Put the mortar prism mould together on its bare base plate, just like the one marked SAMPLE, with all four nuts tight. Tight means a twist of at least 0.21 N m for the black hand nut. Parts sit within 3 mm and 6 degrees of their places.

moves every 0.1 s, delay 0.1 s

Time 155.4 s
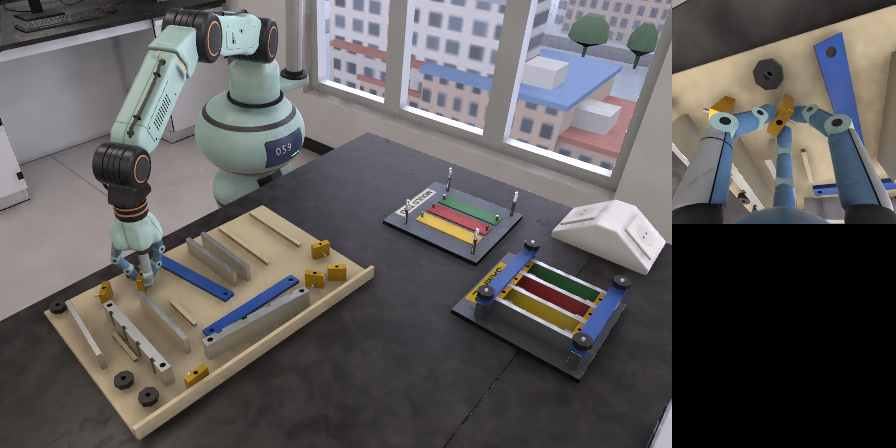C535 R403671451494600500600506499019t500481647i513508647m484510647e426575528

Rt500508497i496497497m508495497
R500499500t500511496i492494495m511493495
R500497500i491493494
R500494500t500510495m506494496
R500493500i495493496m503494497
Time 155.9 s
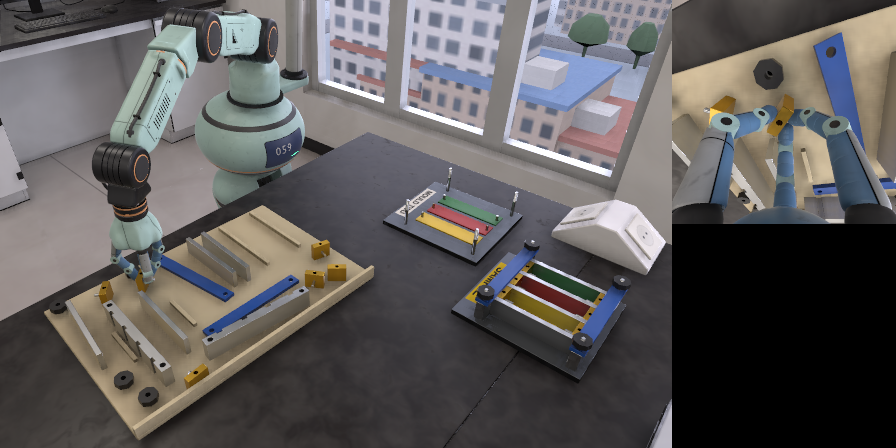C535 R403671451494600500600506499011t500483647i508507645m491508645e426575528

R500492500t500510496i497492497
R500490500m502493498
R500489500
R500491500
R500495500i498492498m501493498
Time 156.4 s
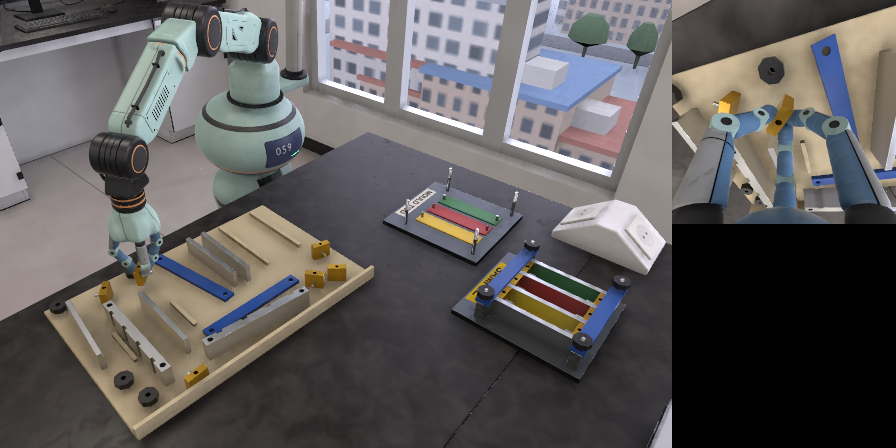C535 R403666451494600500600506499010t500482647i508507645m491507645e427572529

R500498500i494494496m506495496
hold
hold
R500491500
R502481501
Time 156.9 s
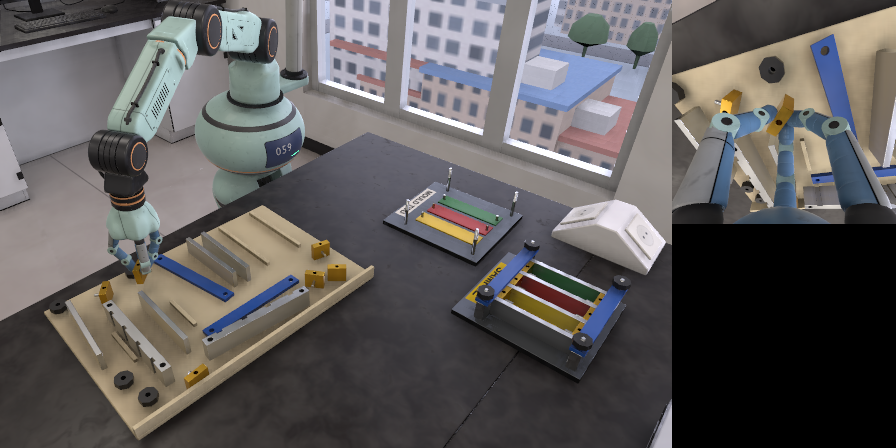C535 R403665451494600501600506499010t500483647i507507645m492507644e427572529

R508472504500501500500
R516468508500502500500
R530470514500504500500
R542477519501505500500
R548484522501505501500
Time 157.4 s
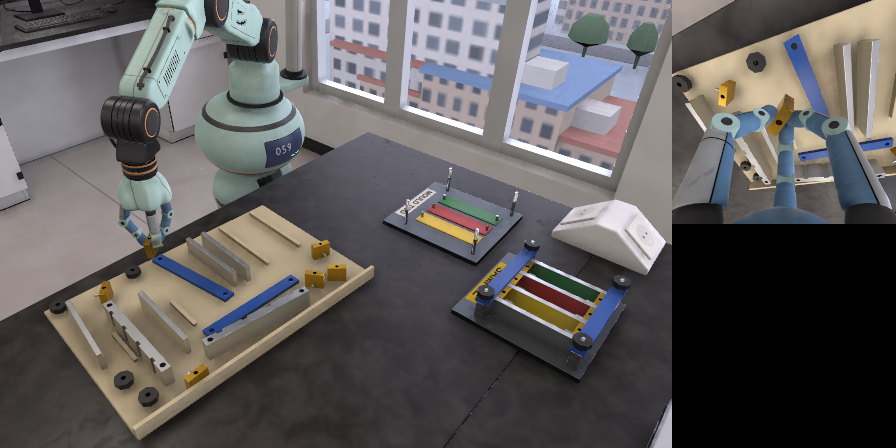C535 R413650455494600500600506494009t500483647i507507645m493507644e431559534

R550491523500506501500
R550496523500506500500
R550498523501506500500
R550499523501506500500
R551500523501506500500
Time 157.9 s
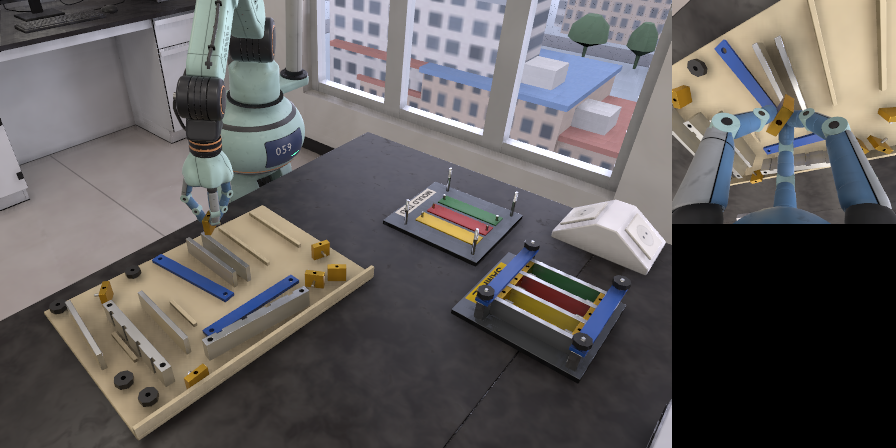C535 R440647468492600501598508483009t500483647i507507645m493507644e446544542

R550500523500506500500
R551500524500506500500
R549499523501506500500
R550500523501506500500m504494497
R550500523500506499500
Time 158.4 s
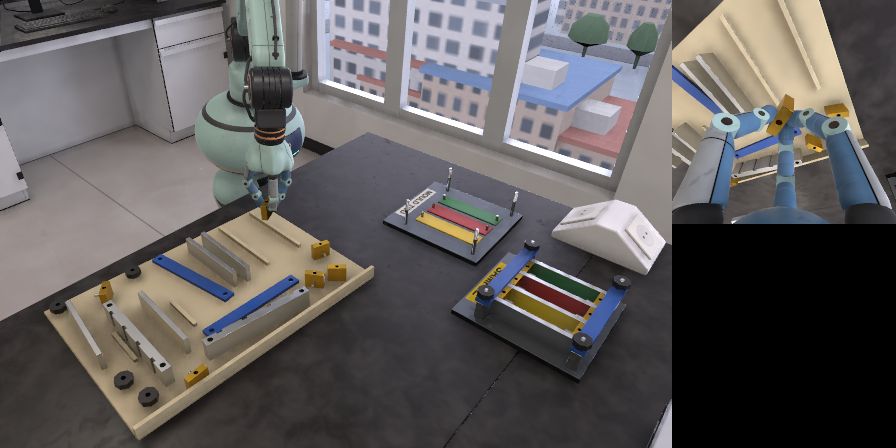C535 R468647480491600502596509472009t500483647i507507644m493507644e459537550

R550499523500506499500
R550499523501506500500
R550500523501506500500
R550500523500506500500
R550500523500506500500
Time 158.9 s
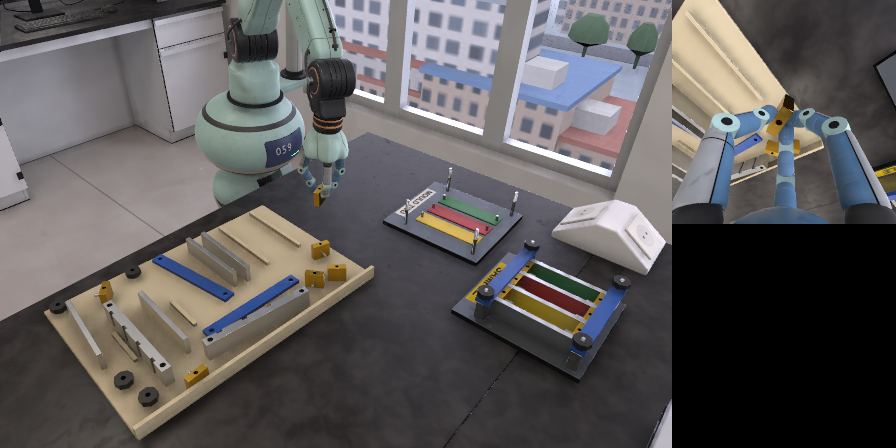C535 R495647493491600503592509461009t500483647i507507644m493507644e472535556

R549500523501506500500
R550500523501506500500
R550499522500506500500
R550499523500506500500
R550500524500506499500
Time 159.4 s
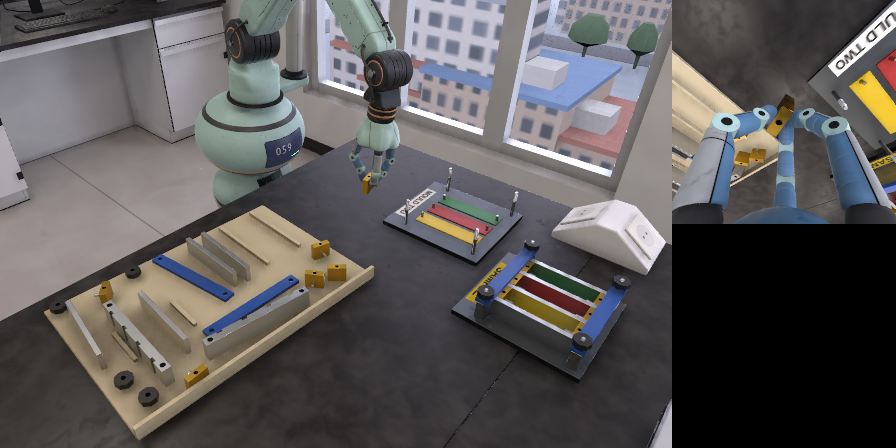C535 R523647506490599504586510450009t500483647i507507644m493507644e485537561

R549500523500506499500
R549500523501506500500
R550500523501506500500
R551500523500506500500
R549501523500506500500
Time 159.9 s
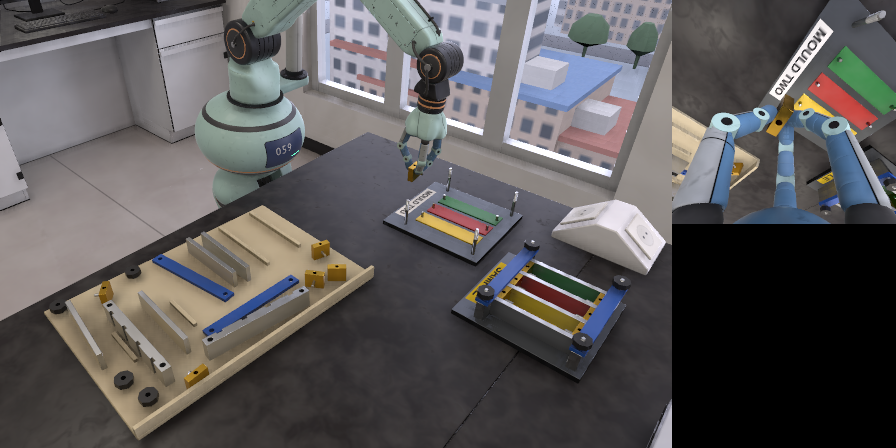C535 R550647518490599505580511441009t500483647i507507644m493507644e498544566

R548507522500506499500
R543514519500505499500
R526526512500503500500
R508536504
R500533500i496493496m503493497
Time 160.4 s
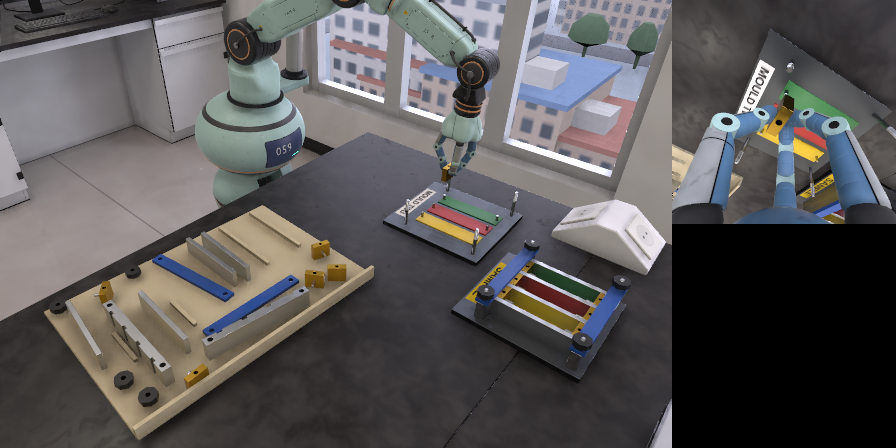C535 R571656528490599506574511434009t500483647i507507644m493507644e512556569

R499523499
R499511499500500499500i495494496m504495497
R499503500
hold
hold
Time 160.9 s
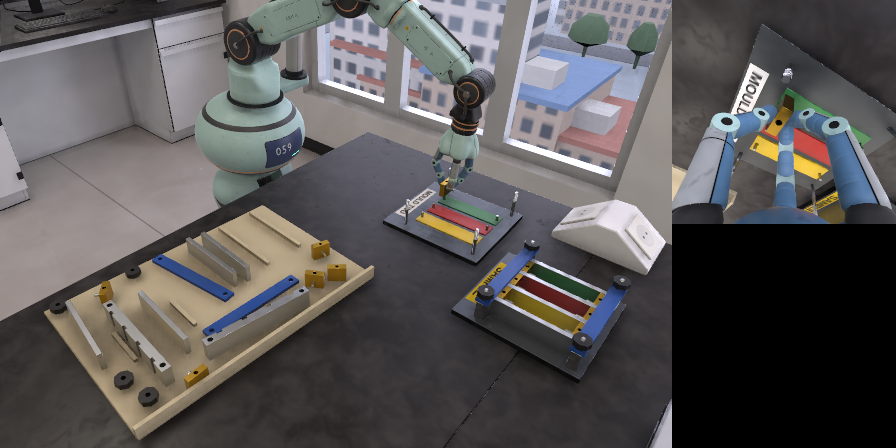C535 R571664527491599506574511434009t500483647i507507644m492507644e514562568

R500501500
R500502500501500501500
R500502500
R500502500
R500501500
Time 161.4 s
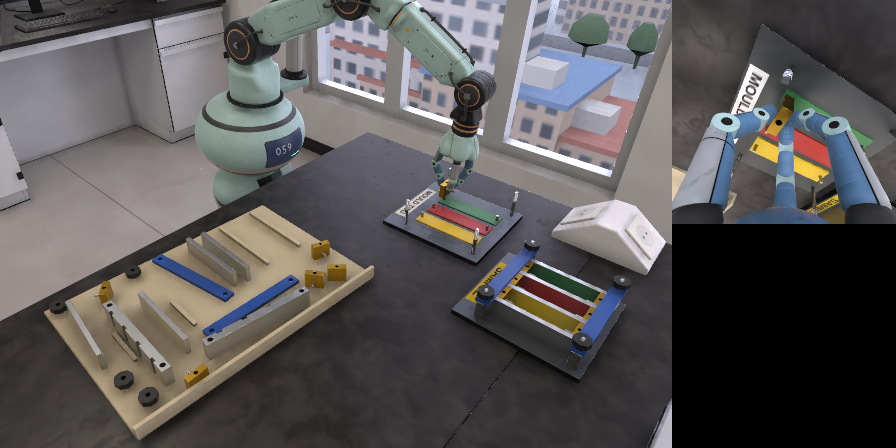C535 R571665527490599507574512434009t500483647i507507644m492507644e514563567

R500502500
R500503500
R500503500
hold
hold
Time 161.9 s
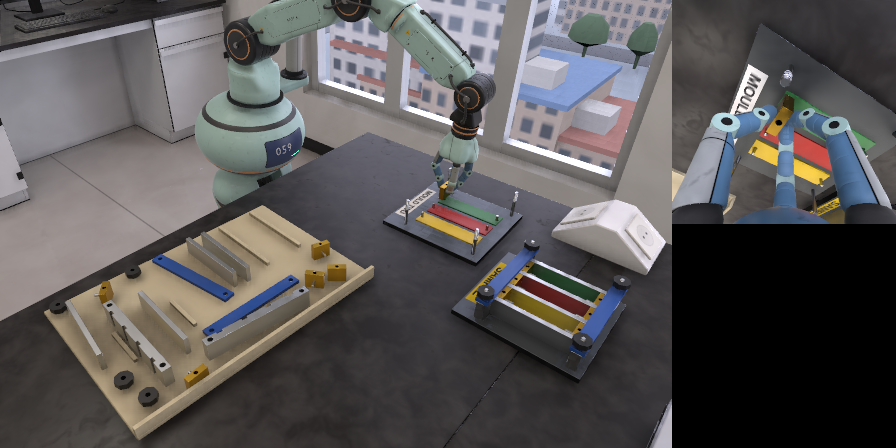C535 R571667527490599507574512434009t500483647i507507644m492507644e514564567

hold
R500503500
R500505500
R500505500
R500503500
R500502500
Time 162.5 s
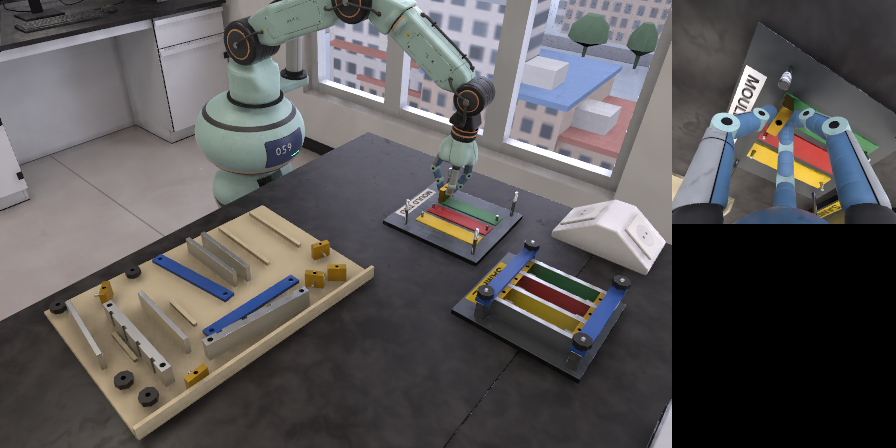C535 R571669527490599507574512434009t500483647i507507644m492507644e515565567

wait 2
Rt500505498i497497499m502497499
Rt500501500i499500500m501500500
Rt500498500i502501500m498501500
R500501500t500496500i504502500m496502500
Rt500494499i509504500m492503500
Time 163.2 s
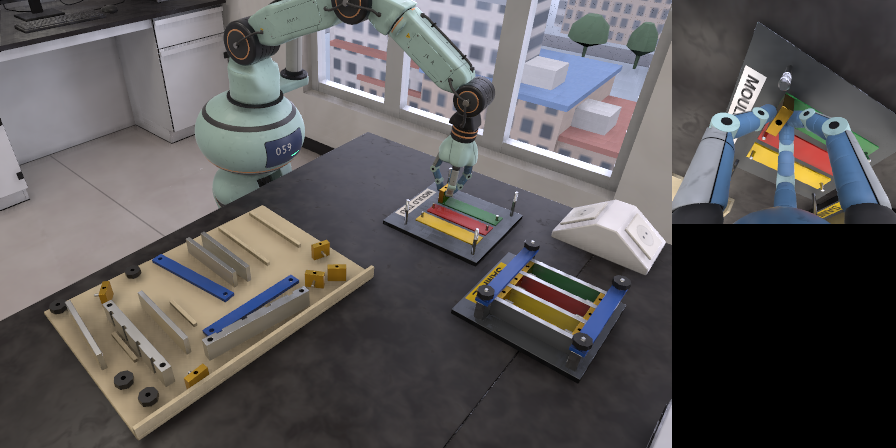C535 R571669527490599507574512434012t500481648i507508645m492508644e515565567

Rt500495499i511503501m490503501
Rt500498500i509502502m492502502
hold
Rt500501500
Rm499500501
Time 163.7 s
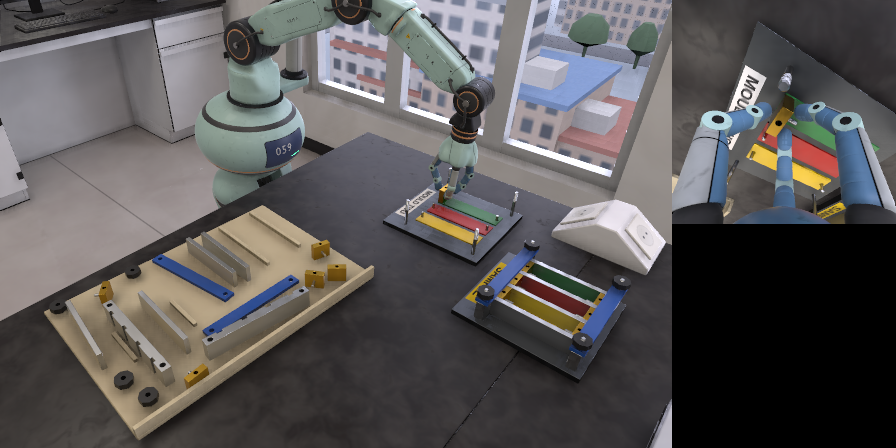C535 R571669527490599507574512434029t500476647i519512646m481511646e515565567

hold
Ri501500500
Rm499500500
R500495500
R500486500
R499475499
R496465498500501500500
R485467491500502500500
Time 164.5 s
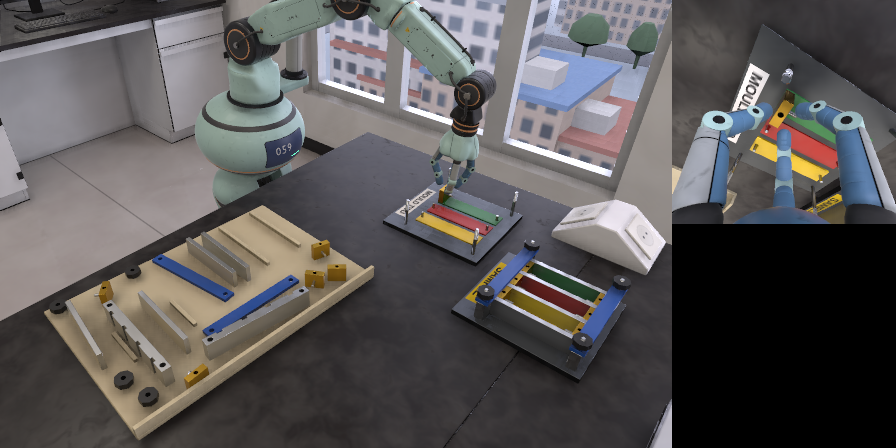C535 R570663527490599507574512434030t500477647i520512646m480512647e514562567

R470480479500504499500
R459491471500506499500
R455497469500506500500
R455499469500506500500
R457500469499506500500
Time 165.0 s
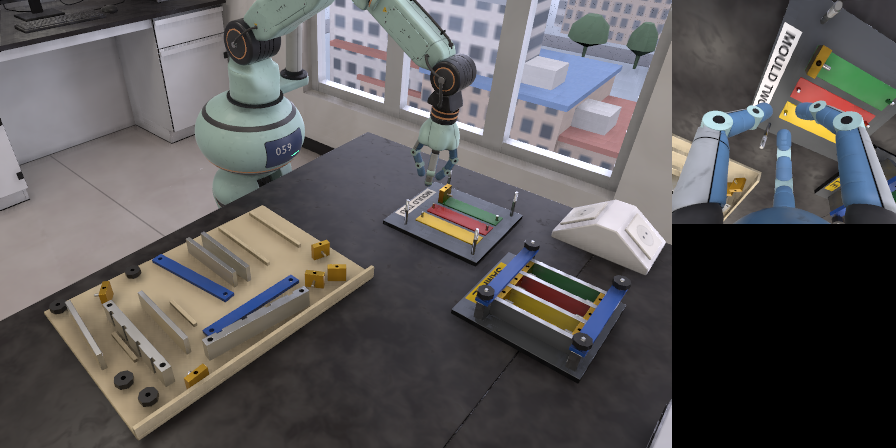C535 R554653516492599507569511428030t500477647i520512646m480512647e503550563

R456500470499506500500
R456500470499505499500
R456499469499505499500
R456500469499506500500
R455501470500506500500
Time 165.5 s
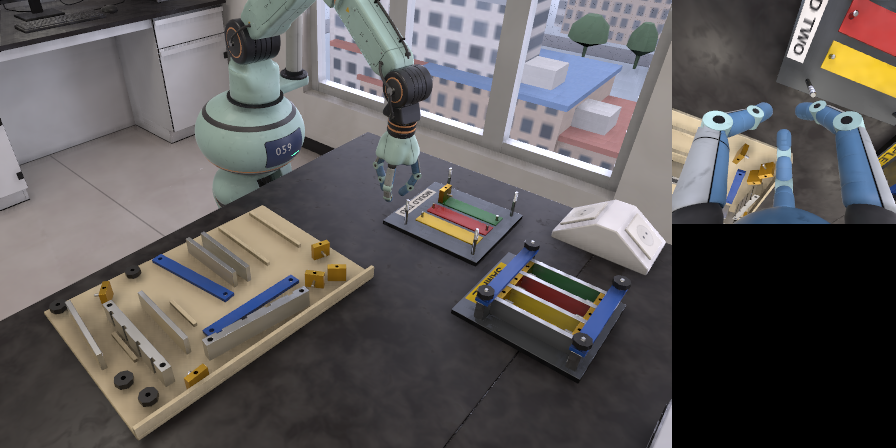C535 R530653499495600507561509421030t500477647i520512646m480512647e490546556

R455501470500506500500
R456502470499506500500
R456505469499506500500
R459511471499505500500
R463517475499505500500
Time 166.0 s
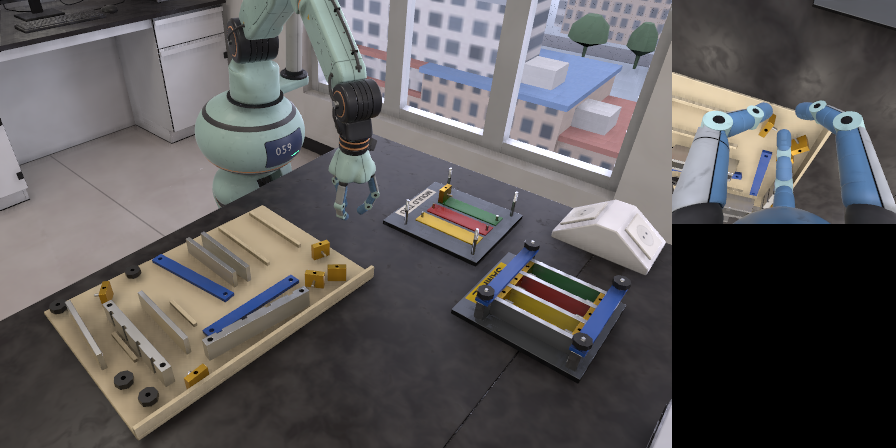C535 R505654483496600507552508415030t500477647i520512646m480512647e478548547

R472520480499504500500
R484520489499502500500
R493514495
R498506499
hold
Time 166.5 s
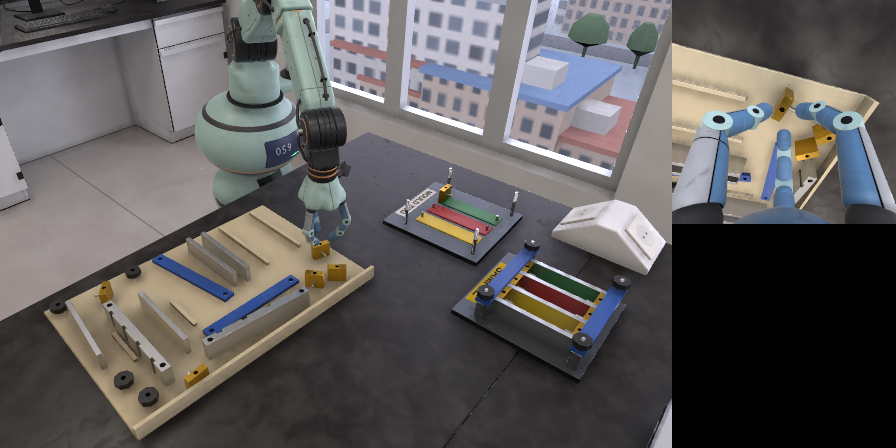C535 R492664474497600506547507412030t500477647i520512646m480512647e472555540

hold
R500505500
R500509500
R500512500
R500512500
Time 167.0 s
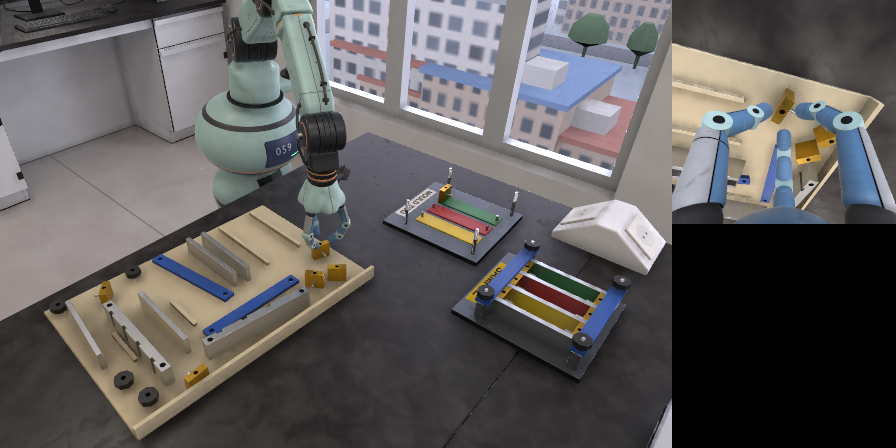C535 R492666474497600506547507412030t500477647i520512646m480512647e472556539

R500510500
R501507500
R500506500
R500504500
R500502500
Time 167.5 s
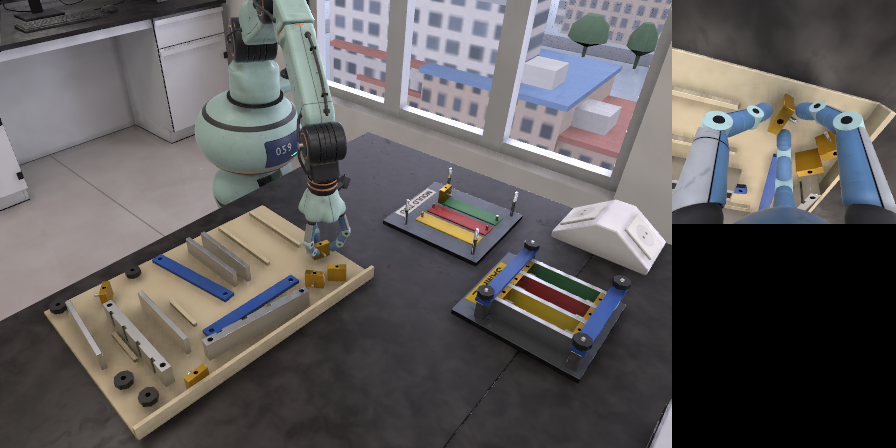C535 R492671474497600506547507412030t500477647i520512646m480512647e473559538

hold
Rt500505500i496498500m504498500
hold
Rt500505500i496498500m504498500
Rt500505500i496497500m504497500
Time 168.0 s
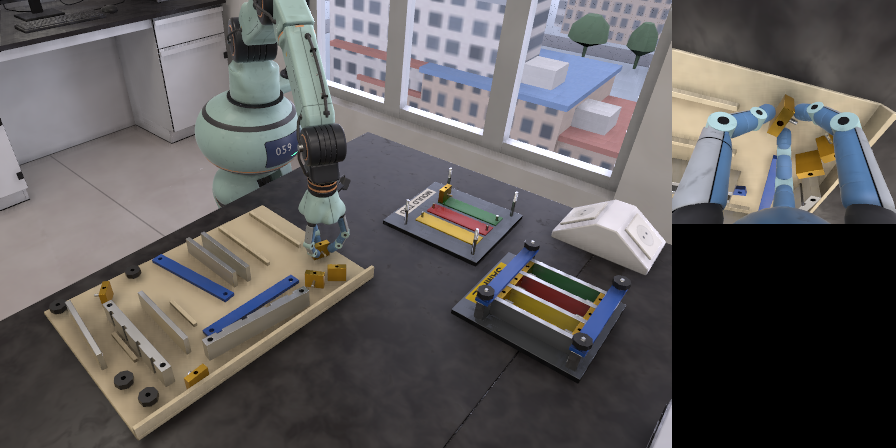C535 R492671474497600506547507412023t500481647i517510647m483510647e473559538

Rt500505500i496497500m504497500
Rt500500499i496497500m505497500
Ri495497499m505496499
Rt500500499i494496499m506496499
Ri499499499m502498499
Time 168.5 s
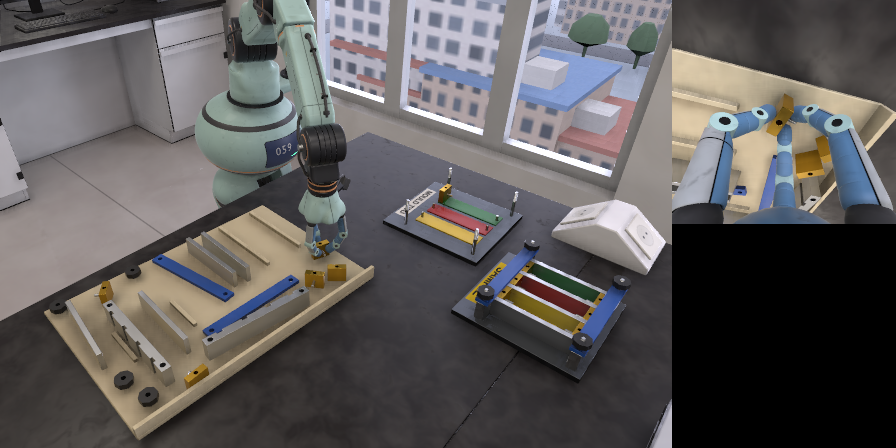C535 R492671474497600506547507412017t500481647i513508647m487508647e473559538

Rt500506498i497497498m504497498
Rt500509496i494495495m507495495
R500499500t500511495i491493494m510493494
R500497500i492493495m508493494
R500495500i493494496m507493495
R500494500i495494497m505493496
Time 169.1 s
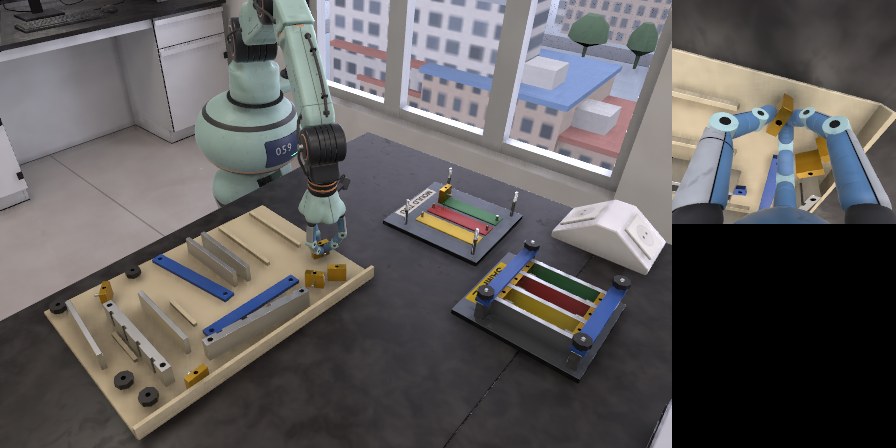C535 R492671474497600506547507412010t500482646i508507644m493507645e473559538

R500493500
R500491500
R500490500
R500490500
R500493500
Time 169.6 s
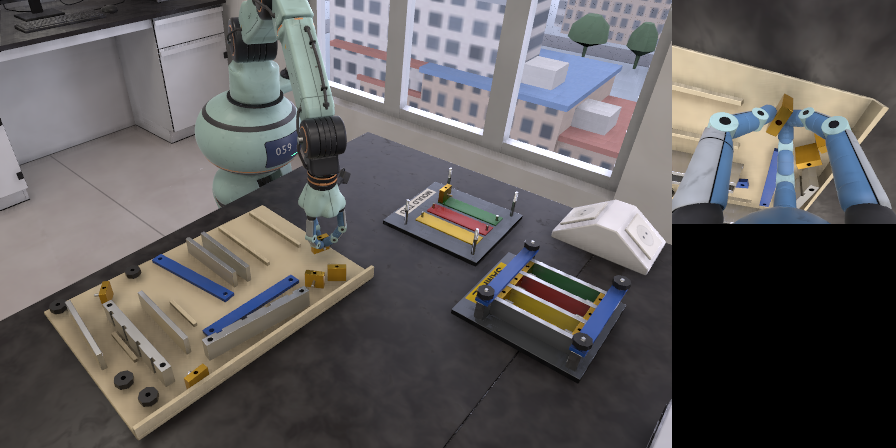C535 R492667474497600506547506412009t500482647i508506644m493507645e473557539

hold
R500499500
Ri496493497m504492497
hold
R500495500
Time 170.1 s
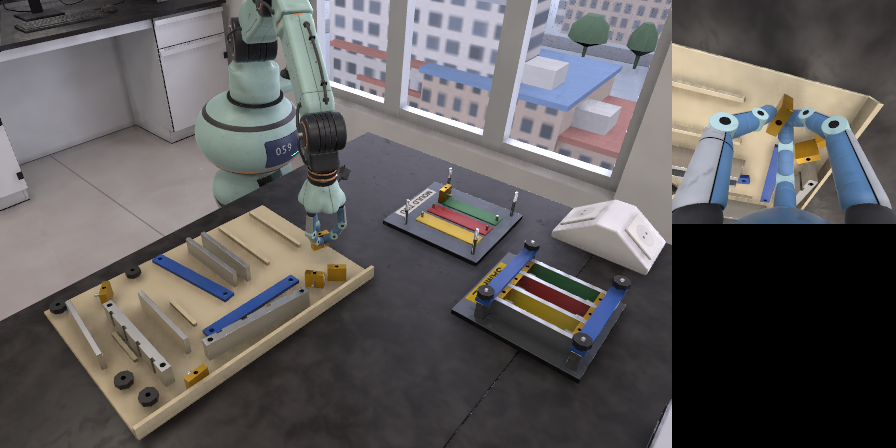C535 R492665474497600506547507412009t500482647i508506645m493507645e472556539

R500488500
R498479498500504500500
R495472495500511500500
R491472492500520500500
R486477489500528500500
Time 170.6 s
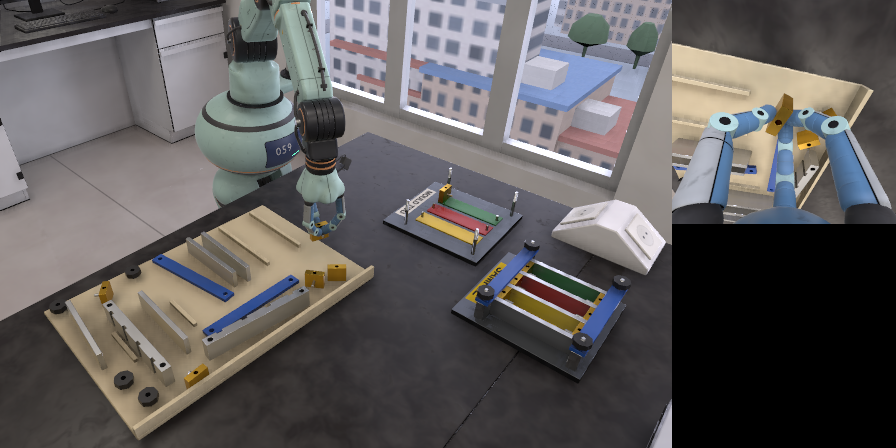C535 R491657473498600506540506409009t500482647i507506645m493506645e471552541

R484483487501533500500
R484488486501534500500
R484491486500534500500i497493497m503492496
R484493486500535500500
R484494486500534500500
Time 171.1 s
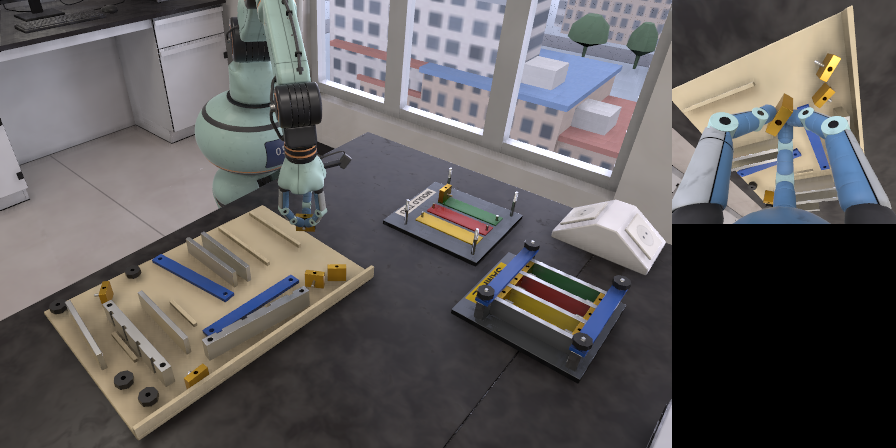C535 R483648466501600507481507402009t500482647i508506645m493506645e465552540

R484496487500534500500
R484497487500535500500
R484498486500535500500
R483499486500534500500t500511495i498493498m503492497
R484500487500534499500
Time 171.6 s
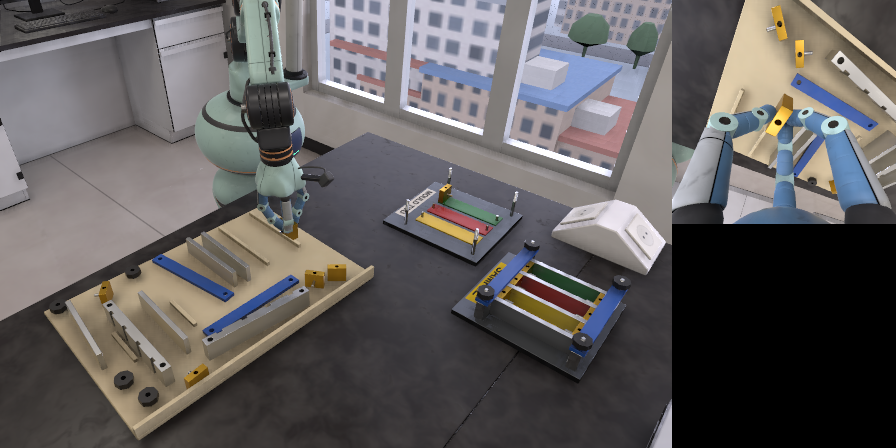C535 R475646458505600505425507435009t500482647i508506645m492506645e460555536

R484500487500535499500
R484499487500535500500
R484500487500534500500
R485500486499534500500
R484500486499534500500
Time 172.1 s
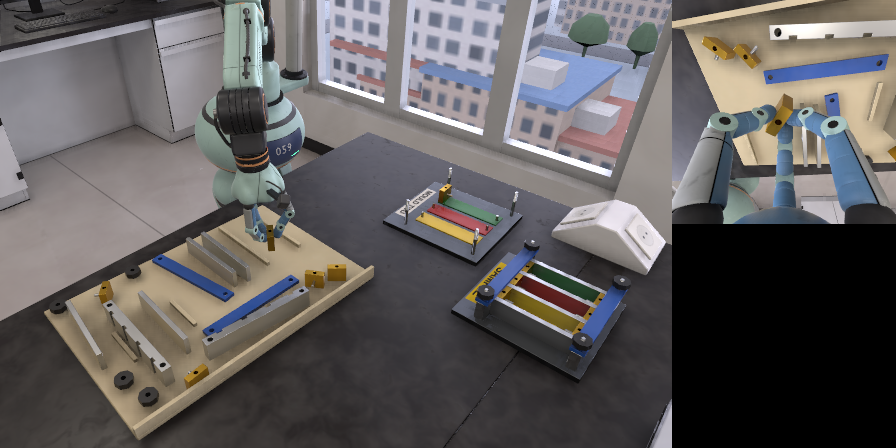C535 R466646451508600501400508494009t500482647i508506645m492506645e454559533

R484500487500534500500
R486500488500532500500
R487500489499529500500
R490501491499523500500i499492497m502492497
R493501493500517500500
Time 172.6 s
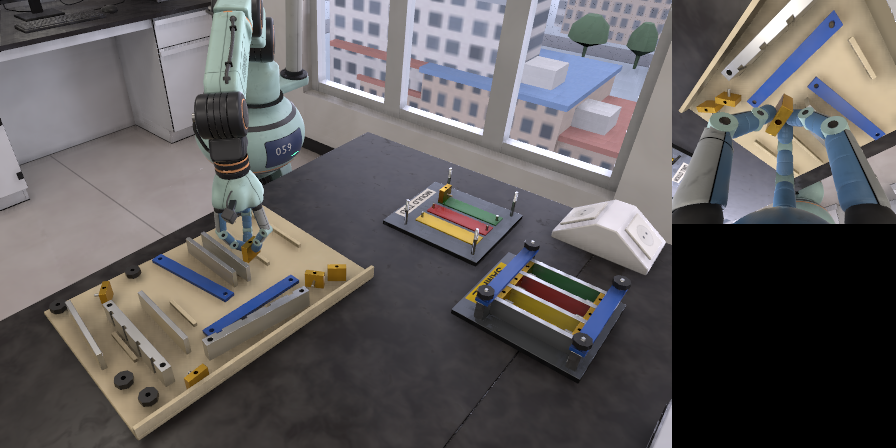C535 R458646444507600496416508553009t500482647i508506645m492506645e451564531

R495502496500510500500
R498501499500504500500
hold
hold
hold
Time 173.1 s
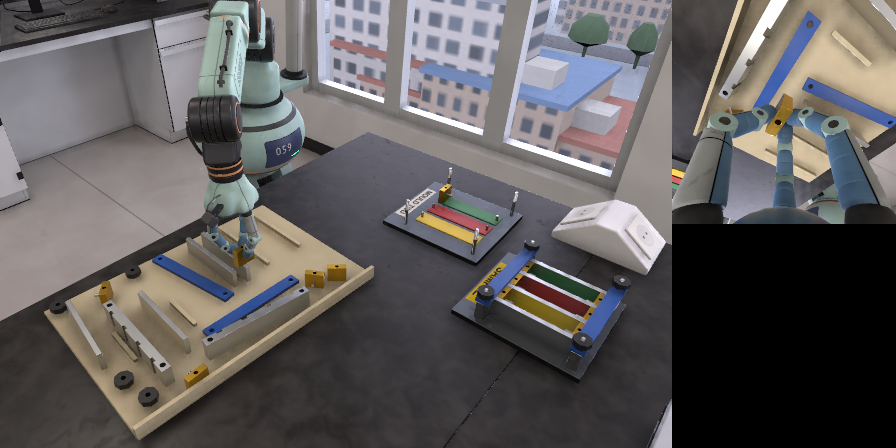C535 R455647442506600495426508567009t500482647i508506645m492506645e450566530

hold
B500502500
B499505500
B499507500
R500499501 B500510500
B500512500
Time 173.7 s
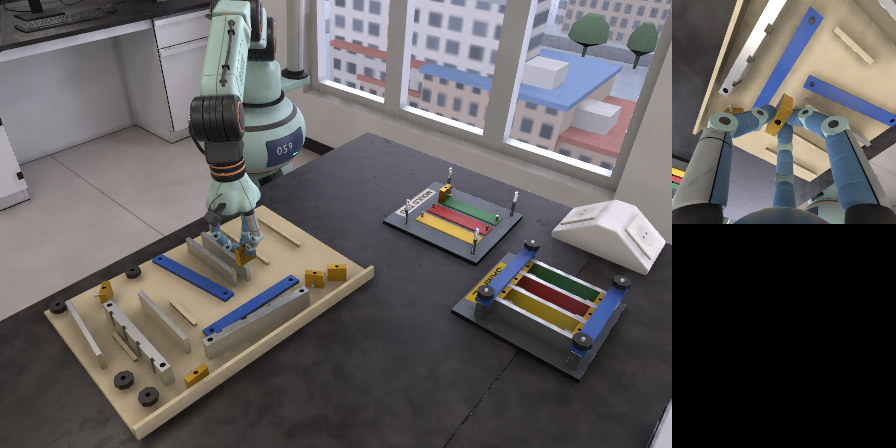C535 R456647443506600495426508567009t500482647i508506645m492506645e451566531

B499514500
B499516501
B499519501
B499521500
B499523500
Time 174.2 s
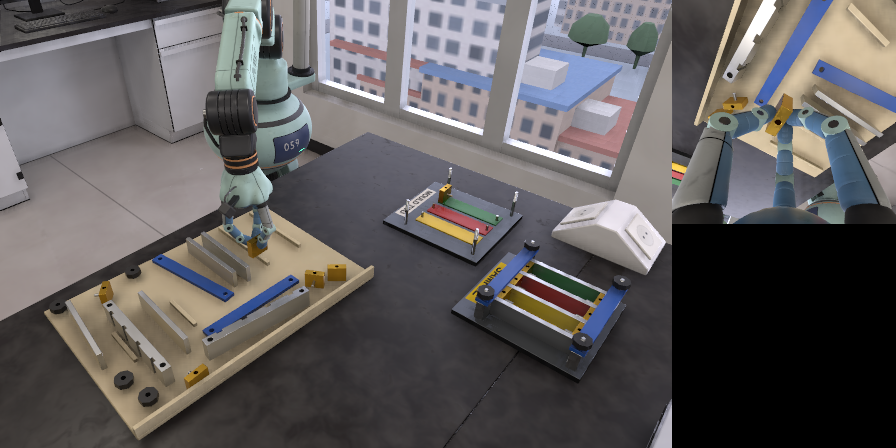C535 R462647450506600495426508567009t500482647i508506645m492506645e456566537

B499525500
B499526501
B499528501
B499530500
B499532500
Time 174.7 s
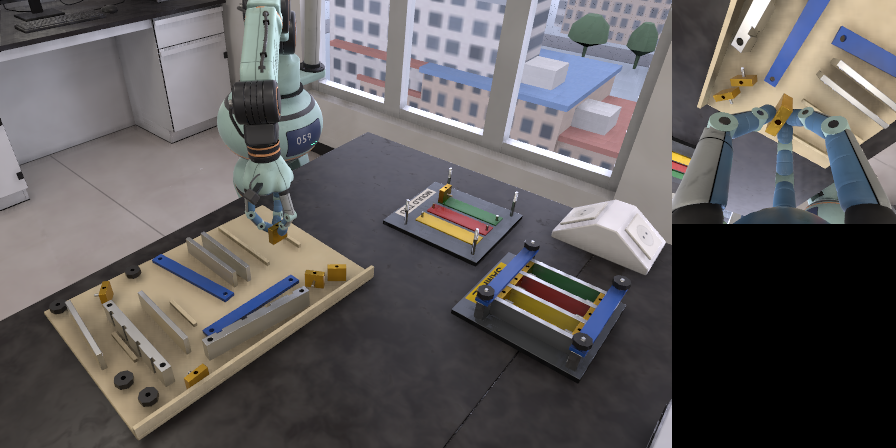C535 R471647460506600495426508567009t500482647i508506645m492506645e465566548

B498533501
B498534501
B499536500
B499537500
B498537501
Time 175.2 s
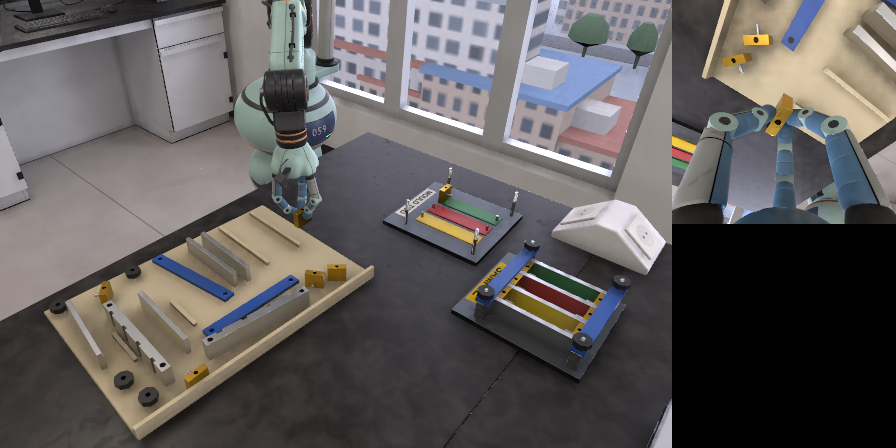C535 R483647475506600495426508567009t500482647i508506645m492506645e477566563

B498538501
B498539501
B498539500
B498540500
B499540501
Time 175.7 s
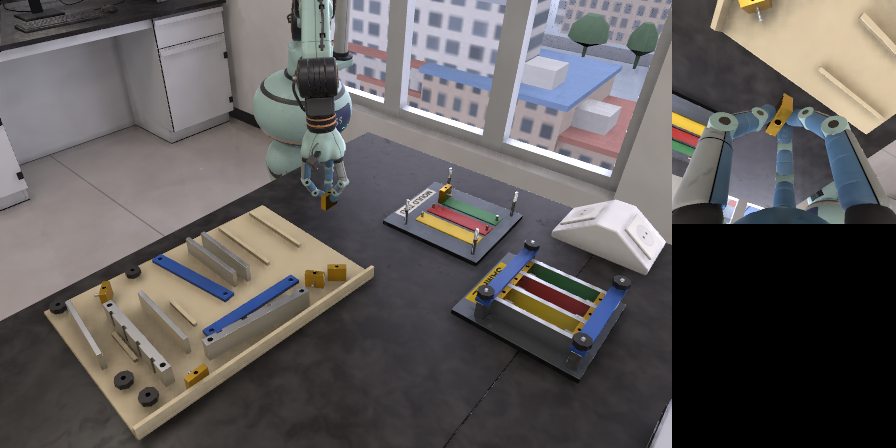C535 R497647491506600495426508567009t500482647i508506645m492506645e490566579

B499540501
B498539501
B498539500
B498539500
B498538501
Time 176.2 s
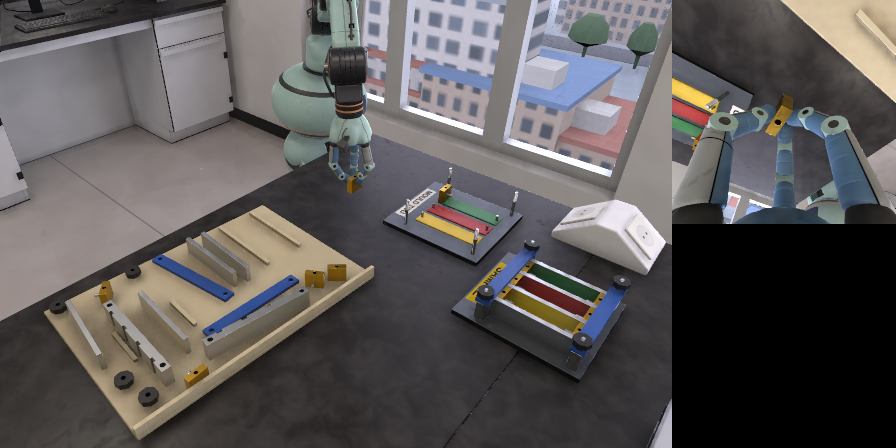C535 R511647508506600495426508566009t500482647i508506645m492506645e504566596

B499538501
B499537501
B498536500
B498535500
B499533500
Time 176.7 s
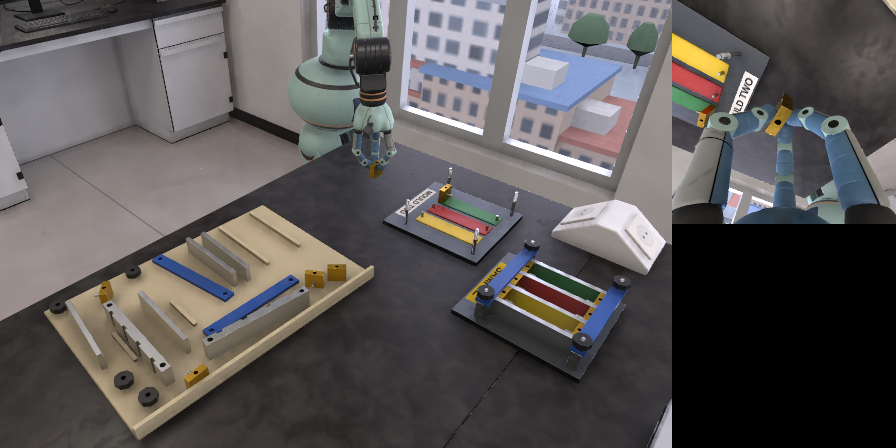C535 R524647524506600495425508566009t500482647i508506645m492506645e518566612

B499532501
B499530501
B499529501
B499527500
B498525500
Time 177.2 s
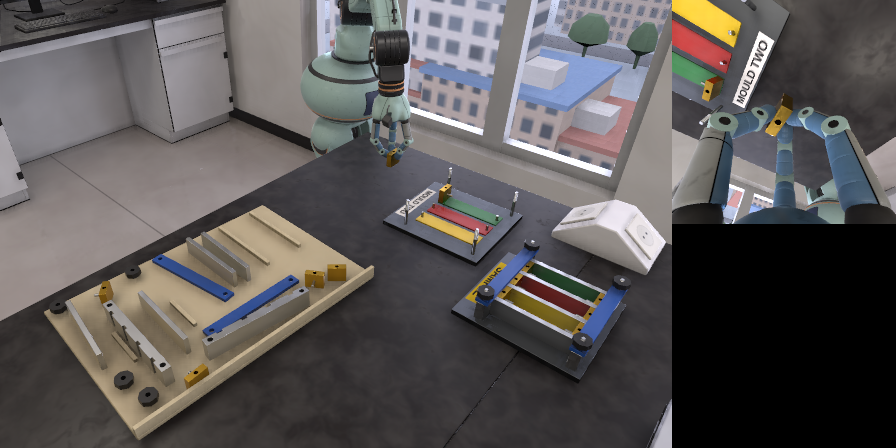C535 R536647538506600495425508566009t500482647i508506645m492506645e529566626

B499523500
B499521501
B499519501
B499517500
B500515500
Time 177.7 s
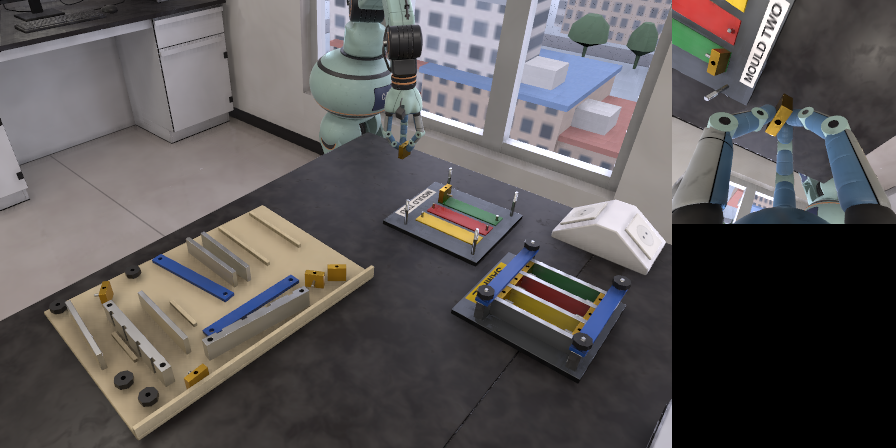C535 R544647548506600495425508566009t500482647i508506645m492506645e536566635

B500512500
B499510500
B499508500
B500505500
Rt500512494i499493498
